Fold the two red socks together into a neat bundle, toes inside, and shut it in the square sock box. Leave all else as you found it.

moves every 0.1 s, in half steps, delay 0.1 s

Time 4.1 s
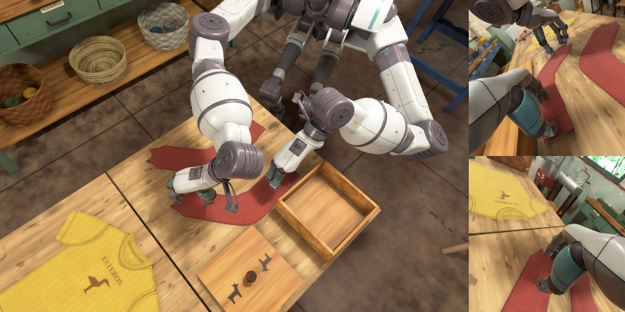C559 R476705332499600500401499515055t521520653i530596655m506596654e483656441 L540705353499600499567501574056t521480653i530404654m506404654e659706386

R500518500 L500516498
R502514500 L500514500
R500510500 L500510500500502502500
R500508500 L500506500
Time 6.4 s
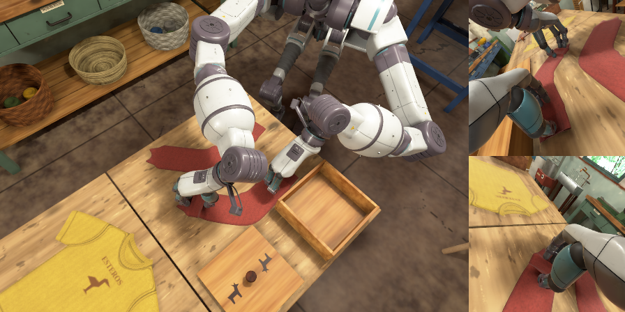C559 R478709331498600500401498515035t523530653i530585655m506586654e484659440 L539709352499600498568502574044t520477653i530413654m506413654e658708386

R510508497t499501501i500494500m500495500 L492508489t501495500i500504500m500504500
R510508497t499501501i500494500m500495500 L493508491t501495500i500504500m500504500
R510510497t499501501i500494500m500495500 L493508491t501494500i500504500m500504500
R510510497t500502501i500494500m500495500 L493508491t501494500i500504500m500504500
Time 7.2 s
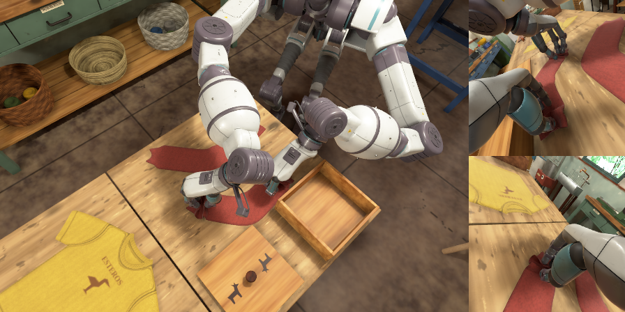C559 R482709331498600500401498515011t522541653i530571655m506574654e485659439 L536709349499600498568502574025t521469654i530423654m506422654e656708386

Rt500504500i500494500m500495500 Lt500494500i500505500m500504500
Ri500495500m500495500 Lt500493499i500505500m500505500
Rt500504500i500495500m500495500 Lt501493499i500505500m500505500
Rt500505500i500495499m500495500 Lt501494500i500505500m500505500
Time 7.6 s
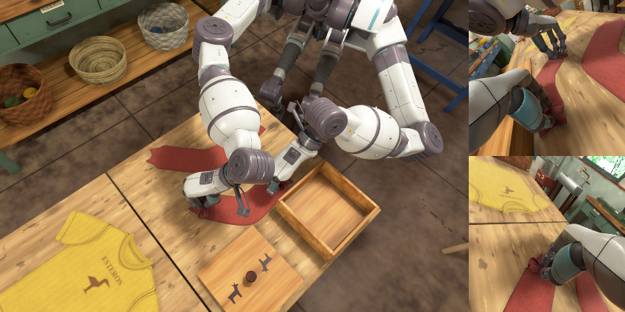C559 R482709331498600500401498515002t522544653i530565655m506568655e485659439 L536709349498600498567502574014t521462653i530428655m506428654e656708386

Rt500505500m500495500 Li500505500m500505500
Rt500501500m500494500 Lt500496500i500505500m500505500
R498510498t500509498i500493498m500497499 Lt500494500i500506500m500505500
Rt501519493i499487495m500494496 Lt500494500i500506499m500505500
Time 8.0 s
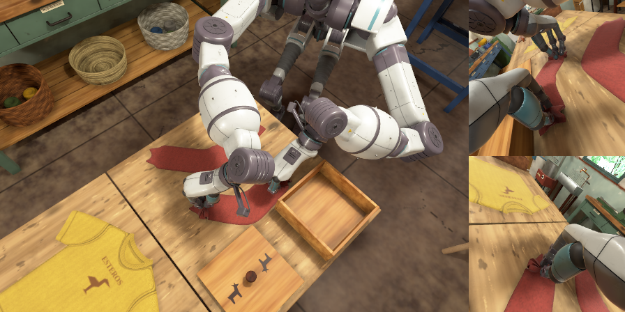C559 R482709331498600500401498515000t522545654i530562655m506563655e485659439 L536709349498600498567503574004t521458654i530433655m506434655e656708386

R498508498t503529489i499482492m501492495 L500506498t500493500i500506499m500505500
R498504498t503528489i499484493 L500504498t501491498i500507498m500502499
R498498500 L500498498t502481494i499514495m500506497
R500492500 L500492498t503471489i499520492m501509495
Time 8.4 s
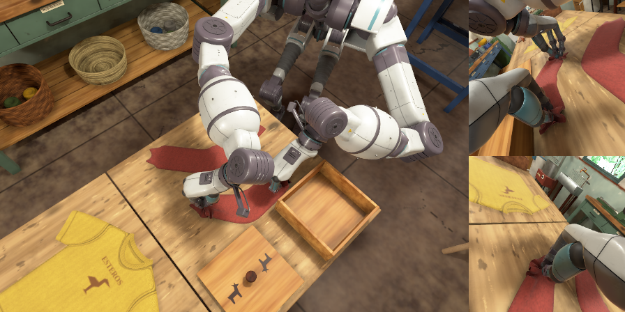C559 R481709331498600500401498515000t519550652i527560654m507559652e485658439 L536709349498600498567503574000t521455654i530437655m506437655e656708386

R500482500 L500484500t504470488i499521491m501510495
R500476500 L500476500
R498470502 L498470502
R497466505m500495497 L497468507
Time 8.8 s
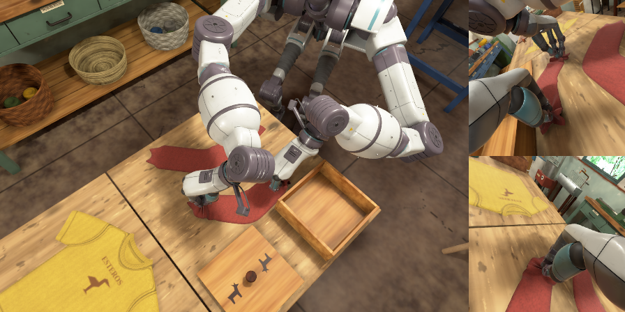C559 R481705331497600500401497515000t519550653i528560654m507559653e486656439 L536705349498600498567503574000t520455654i528438655m507439654e654706385

R493464509 L496464511
R492462511 L494462513
R490464514t504512496i501495497m500501500 L490462516
R490466516 L487464518
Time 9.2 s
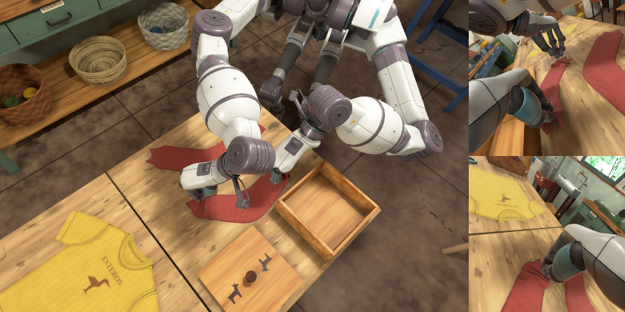C559 R480697333497600500401497515000t519550653i528560654m506559653e484651441 L535697351498600498567503574000t520455654i528438655m507439654e651702383

R489470518t504515495i501493496m500500499 L487468518
R489474518t505525490i500484493m500495497 L489474518
R492484513 L492482513
hold
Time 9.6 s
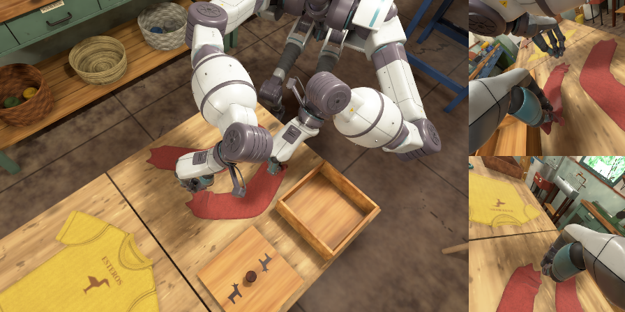C559 R478691337497600500401497515000t520552652i530563654m506561653e480648444 L532690355498600498568503574000t520455654i528438655m507439654e647699382

R500500500
Ri498485493
Rt505522491
hold
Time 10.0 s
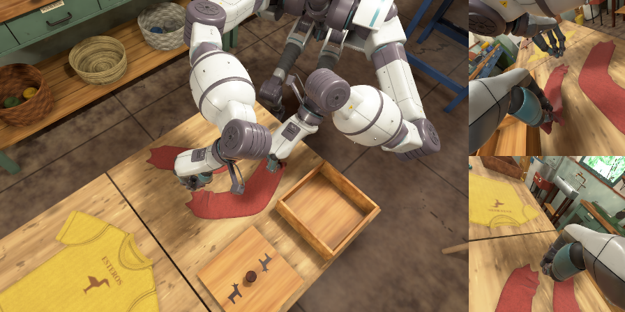C559 R478691337497600500401497515000t519552652i528563654m505561653e480648444 L532690355498600498567503574000t520455654i528438655m507439654e647699382

Lt504469488
hold
Ri502484493
Rt506522491
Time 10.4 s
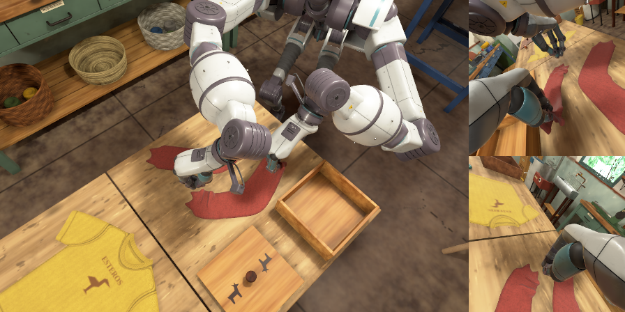C559 R478690337497600500401497515000t518552652i527563654m505561653e480648444 L532690355498600498567503574000t520455654i528438655m507439654e647699382

hold
hold
Rt506523490
hold
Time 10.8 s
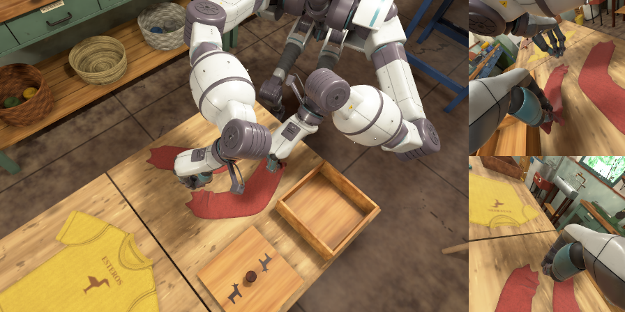C559 R478690337497600500401497515000t519552652i528563654m505561653e480648444 L532690355498600498567503574000t520455654i528438655m507439654e647699382

Ri501484492
Ri501483492
hold
hold
